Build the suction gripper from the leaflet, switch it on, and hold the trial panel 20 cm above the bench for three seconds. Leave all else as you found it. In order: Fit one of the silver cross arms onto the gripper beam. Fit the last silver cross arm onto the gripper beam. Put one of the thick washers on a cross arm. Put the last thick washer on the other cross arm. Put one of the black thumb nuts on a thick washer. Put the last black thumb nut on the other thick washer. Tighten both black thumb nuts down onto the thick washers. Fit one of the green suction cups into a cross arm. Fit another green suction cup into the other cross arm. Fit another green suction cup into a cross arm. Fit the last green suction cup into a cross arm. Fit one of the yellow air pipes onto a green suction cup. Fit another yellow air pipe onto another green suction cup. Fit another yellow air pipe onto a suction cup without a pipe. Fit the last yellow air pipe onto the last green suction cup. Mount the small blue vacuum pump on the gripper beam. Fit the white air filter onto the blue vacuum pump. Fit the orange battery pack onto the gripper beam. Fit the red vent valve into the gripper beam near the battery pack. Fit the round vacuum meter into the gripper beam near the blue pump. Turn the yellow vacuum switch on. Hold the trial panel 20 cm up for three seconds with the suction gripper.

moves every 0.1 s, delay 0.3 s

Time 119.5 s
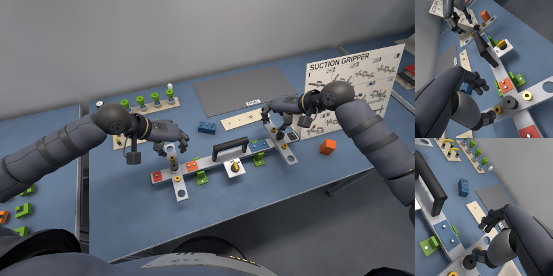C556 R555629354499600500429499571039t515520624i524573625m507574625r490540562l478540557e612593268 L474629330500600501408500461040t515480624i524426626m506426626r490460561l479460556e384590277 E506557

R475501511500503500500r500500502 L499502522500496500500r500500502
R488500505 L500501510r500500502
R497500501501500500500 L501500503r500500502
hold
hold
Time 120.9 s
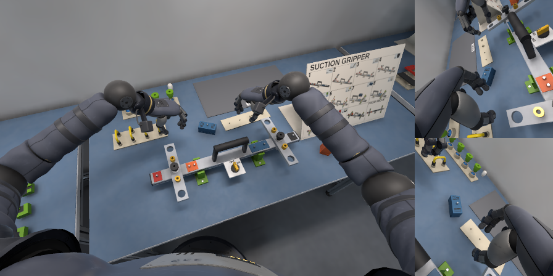C556 R536629363499600500437499577039t515520624i524573625m507574625r490540566l479539560e596597281 L473629349500600500415500448039t515480624i524426626m506426626r490460566l479461560e392592286 E506557

B544500502
B547500502
B542500503
B529500502
B513500502
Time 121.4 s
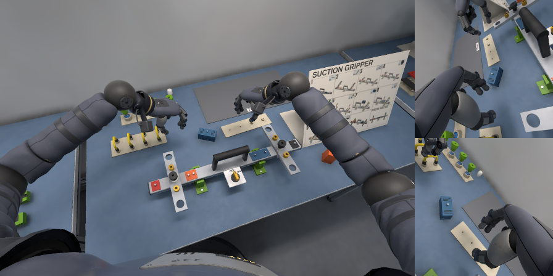C556 R536629364499600501437499577039t515520624i524573625m507574625r490540566l479539560e597597282 L473629350500600501415501448039t515480624i524426626m506426626r490460566l479461560e392593287 E506557

B506500511
B509500529
R498498499 L498499498501499500500 B515501547
R497503506 B520501558
R497504506 B522501562
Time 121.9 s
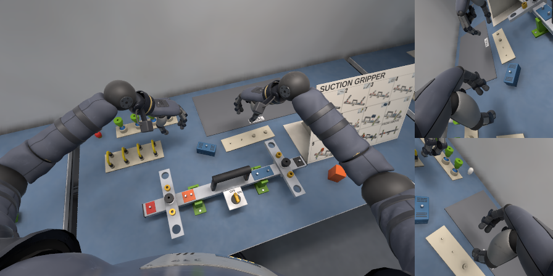C557 R536629363499600500436499577039t515520624i524573625m507574625r490540566l479539560e596597280 L472629349500600500415500448039t515480624i524426626m506426626r490460566l479461560e392592285 E506557

B522501559
B518501552
B512501537
B506500518
R502500499
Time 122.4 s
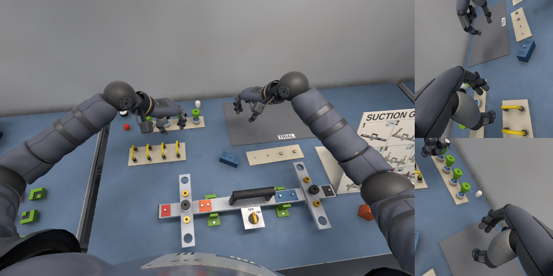C557 R535629363499600500436499577039t515520624i524573625m507574625r490540566l479539560e596597280 L472630348500600501415500447039t515480624i524426626m506426626r490460566l479461560e392592284 E506557

R503499499 L503500500
hold
hold
R499500500
hold
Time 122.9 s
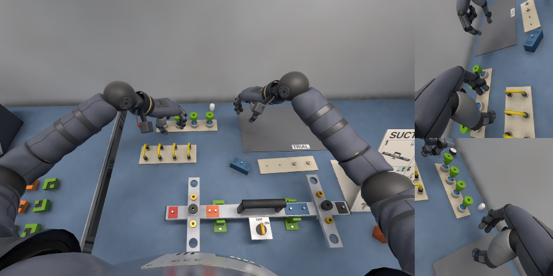C557 R535629363499600500437499577039t515520624i524573625m507574625r490540566l479539560e596597281 L472629349500600501415501447039t515480624i524426626m506426626r490460566l479461560e392593286 E506557

hold
hold
R492500504t500495500i500506500m499505500 L499502511500499500500t500506500i500495499m500494499
R481501510500501500500 L497505525500496500500
R469504515500504500500m500504500 L497508540500491500500i500496500m500496500
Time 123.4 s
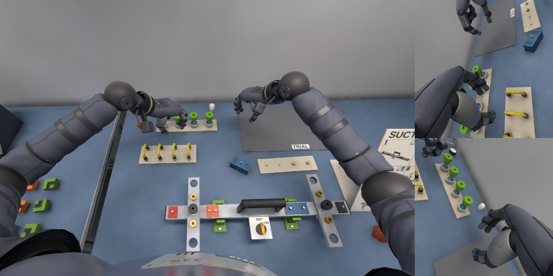C557 R535629363499600500437499577039t515520624i524573625m507574625r490540566l479539560e596597281 L473629349500600501415501447039t515480624i524426626m506426626r490460566l479461560e392593286 E506557

R461507519500506499500t500498500 L498511549500487500500
R455509521500507499500 L498514550500486500500
R453510521500507500500 L497516545500487500500
R458513518501507500500 L498518531500491500500
R466516515501506499500 L499517515501496500500
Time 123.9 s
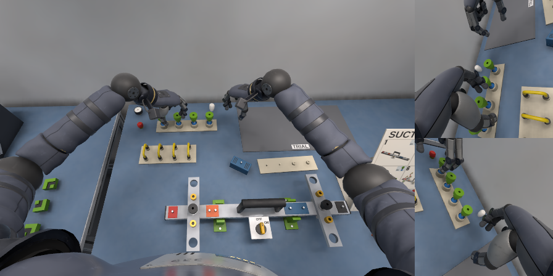C556 R524631369499600500440500580049t515515624i524579625m506579625r490540566l479539560e586597287 L472633364500600500422500438050t515486624i524421626m506421625r490460566l479461560e399594292 E506557

R479518509 L499511505
R491516504
R499511501
R500504500
hold
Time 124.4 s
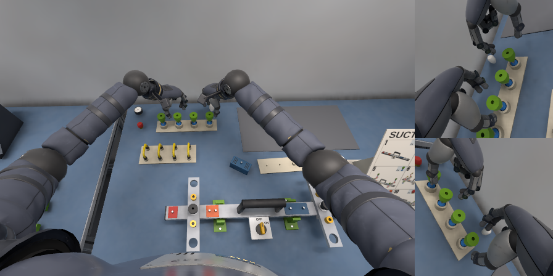C557 R505638378500600499449501586049t515515624i524579625m507579625r490540566l479539560e566596295 L471641378500600500431500428050t515486624i524421626m506421625r490460566l479461560e408596297 E506557

hold
R500506500 L500507500
R500512501 L501513499
R500514501 L501514499
R500511500t500505500i500496500m500496500 L500511500t500495500i500504500m500504500
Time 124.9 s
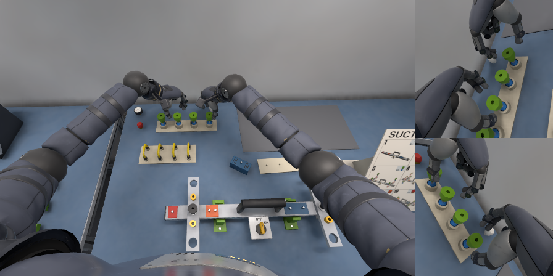C556 R504641378500600500449500586049t515515624i524579625m507579625r490540566l479539560e565597294 L471641378500600500431500428050t515486624i524421626m506421625r490460566l479461560e408596297 E506557

R500507500t500513500i500488500m500488500 L500507500t500487500i500512500m500512500
R499503500m500488500 L500503499t500487500i500513500m500512500
Rt500511500i500489500m500488500 Lt500489500i500512500m500512500
Rt500502499i499500500m500499499 Lt500497500m500505500
Rt501508497i499498499m499497498r500501498l500501498 Li499503499m500501499
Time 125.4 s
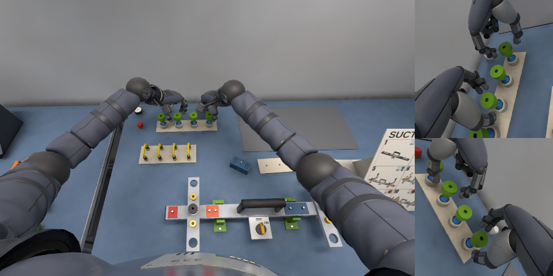C556 R504647379500600500449500586039t515520624i524574625m507574625r490540566l479539560e564598294 L471647378500600500431500428040t515481624i524426626m506426625r490460566l479461560e409598296 E506557

Rt501515495i499496498m499494497r500500497l501500497 Lt501490497i499505498m500502498r500500498l500500498
Rt501516495i499493498m500492497r500500497l501500497 Lt502482495i499508497m500505497r500500497
Rt500512498i499494499r500500497l501500497 Lt502481494i499509497m500507497r500500497l501500497
Rt500508498i500496499m500493498r500500497 Lt501485496i499510497m500507498r500500497
Rr500500497l500500498e493506495 Lt501488497i499509498m500505499r500500497l501499498
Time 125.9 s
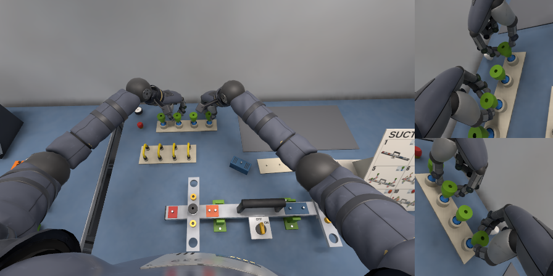C556 R504647379500600500449500586024t516528623i523567625m506568625r490540564l479539558e563598294 L471647378500600500431500428025t515474625i524434626m506435625r490460566l479461559e409598296 E506557

Rr500500497l500500498e488510492 Lr500500497l501500498
Rt500510498l500500498e486510491 Li498509498r500500497l500500498
R500500500t500511498r500501497l500501498 Ll500500498
Lr500499497l500500498
hold
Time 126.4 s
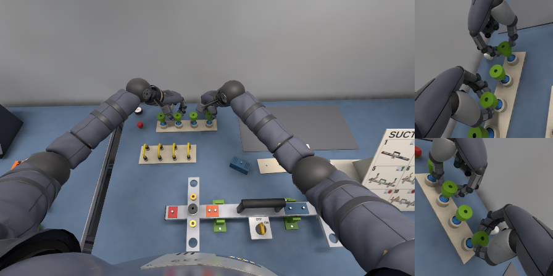C556 R504647379500600500449500586024t516528624i524566624m506567625r490540560l479539554e561600292 L471647378500600500431500428024t515473624i525434626m506435625r490460561l479460555e409598296 E506557

Rr499501499l500501499 Ll500499498
hold
Lr499499499
R500495500t499510497i499496500r500502499l500501499 L500495500
R500486500 L500486499r499499499l500499499
